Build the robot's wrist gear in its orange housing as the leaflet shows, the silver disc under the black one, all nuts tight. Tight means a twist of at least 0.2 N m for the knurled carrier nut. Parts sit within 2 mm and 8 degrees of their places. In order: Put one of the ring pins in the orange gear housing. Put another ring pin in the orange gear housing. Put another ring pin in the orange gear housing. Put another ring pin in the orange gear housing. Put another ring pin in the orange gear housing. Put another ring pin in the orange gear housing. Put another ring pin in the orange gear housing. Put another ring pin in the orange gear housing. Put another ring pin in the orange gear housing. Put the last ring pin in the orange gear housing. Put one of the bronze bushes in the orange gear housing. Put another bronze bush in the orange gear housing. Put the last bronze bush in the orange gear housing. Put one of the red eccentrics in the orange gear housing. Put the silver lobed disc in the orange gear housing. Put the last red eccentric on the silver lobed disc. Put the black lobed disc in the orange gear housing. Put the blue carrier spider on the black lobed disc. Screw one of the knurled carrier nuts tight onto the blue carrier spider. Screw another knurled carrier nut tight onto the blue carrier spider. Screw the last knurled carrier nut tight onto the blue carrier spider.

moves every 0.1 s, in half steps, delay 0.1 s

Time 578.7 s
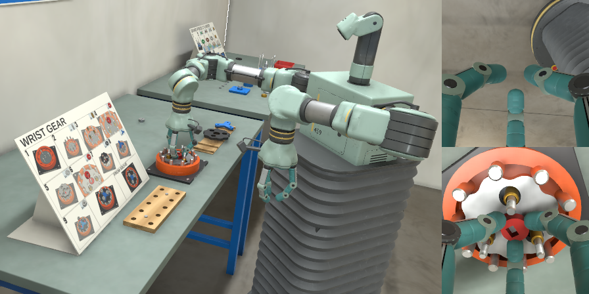C524 R480657591500600500402500479022t500481646i516509646m483510646e499597660 L546636497500600500468500595021t500518646i516491647m484491647e597570450

hold
hold
R502498499
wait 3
Rt500511496i488493494m513493494
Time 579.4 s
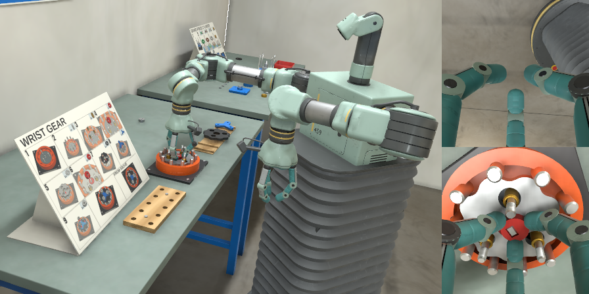C524 R480658591500600500402500479022t500481646i516509646m483510646e499597659 L546636497500600500468500595021t500518646i516491647m484491647e597570450

Rt500504498i495497498m505497498
Rt500499500i501500500m499500500
Rt500498500i502501500m498501500
Rt500497500i503501500m498501500
R503498501t500496500i503502500m497502500
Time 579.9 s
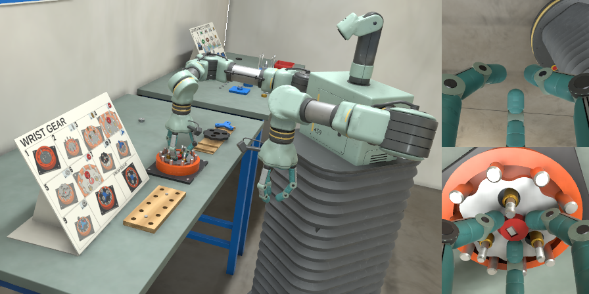C524 R480658591500600500402500479027t500479646i518510646m481510646e499597659 L546636497500600500468500595021t500518646i516491647m484491647e597570450

Ri503502500
Rt500497500m497502500
hold
R503486501t500498500m499501500
R503470501t500499500
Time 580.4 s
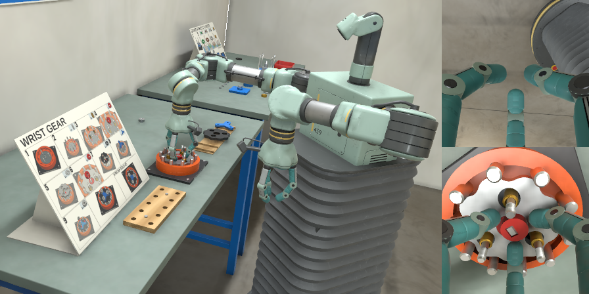C524 R480658591500600500402500479034t500475646i521512646m478512646e499597660 L546636497500600500468500595021t500518646i516491647m484491647e597570450

R503452501i501501500m501500500
R503442501m500500501
R503452501i502501501
R502470499
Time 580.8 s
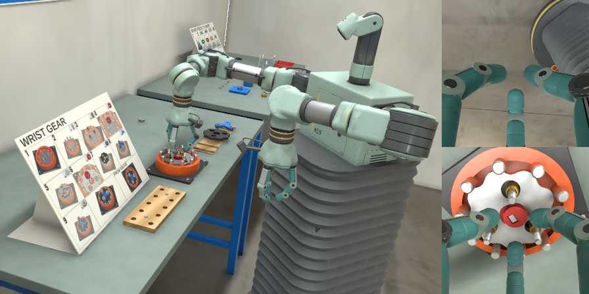C524 R480650591500600500402500479035t500474646i522512646m478513646e499594660 L546636497500600500468500595021t500518646i516491647m484491647e597570450

Rt500499501
Rm499500500
hold
Rt500498500i502501500m498502500
R509494513500508500500t500490500i509506500m491506500
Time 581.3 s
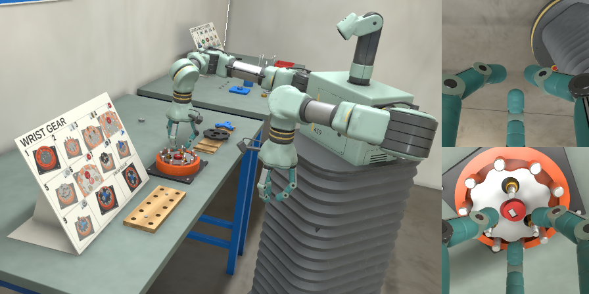C524 R480648591500600500402500479037t500473647i523513647m477513647e499592659 L546636497500600500468500595021t500518646i516491647m484491647e597570450

R515490528500518500500t500482500i516510500m484510500
R521488543500530500500t500476500i521512500m479512500
R525492550500536500500t500474500i523513500m477513500
R526494552500540500500t500474499i524514499m476514499
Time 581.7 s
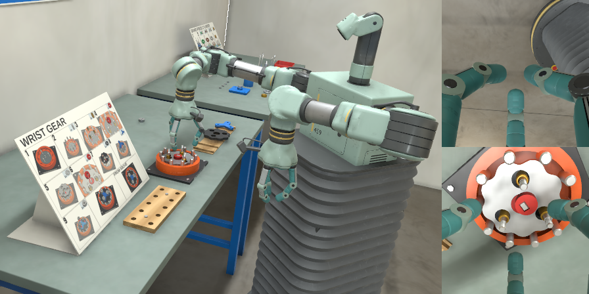C524 R483647596500600500401500490079t500451647i541524647m459524647e500592663 L546636497500600500468500595021t500518646i516491647m484491647e597570450

R526498552500540500500t500477500i524514499m476514499
R525498550500542500500m484509499
R525498550502542499500t500491500
R524498551500540500500t500495500
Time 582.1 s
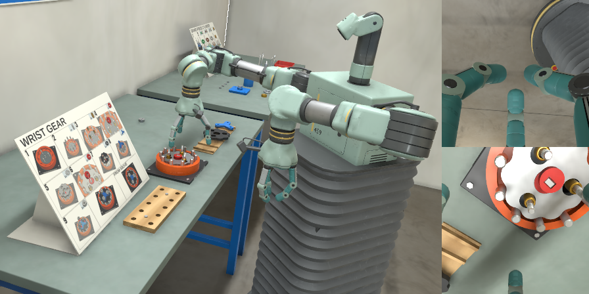C524 R487647605500600499401500515138t500424647i567539647m433539647e505593672 L546636497500600500468500595021t500518646i516491647m484491647e597570450

R524498551500540500500t500497499
R526498552500540500500t500500499
R526498552502540499500t500501500
R526498552502540499500
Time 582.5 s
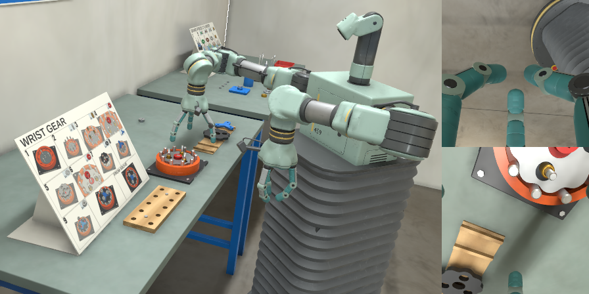C524 R491647614500600500408500538141t500421646i568539647m433539647e510595680 L546636497500600500468500595021t500518646i516491647m484491647e597570450

R525498550500540500500
R525498550500540500500
R525498550500540500500
R525498550500540500500
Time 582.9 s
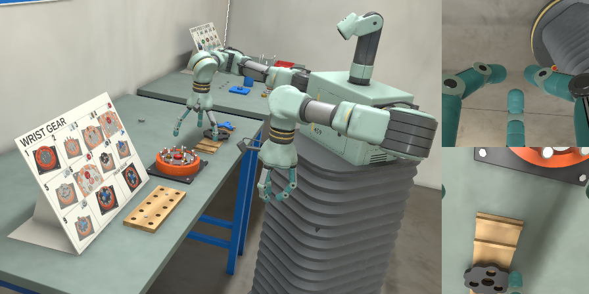C524 R495647623500600500419500559141t500422647i568539647m433539647e517596688 L546636497500600500468500595021t500518646i516491647m484491647e597570450

R525496550500540500500
R525496550500540500500
R525498550500540500500
R525498550500542500500
